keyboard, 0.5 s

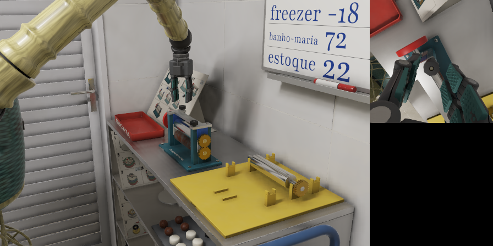R -18 339 1415, 0 100 -1, 94 -1 -34, 44. Base. Camera 546, -1 30 95, 100 2 0

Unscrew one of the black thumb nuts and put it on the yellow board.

> f30
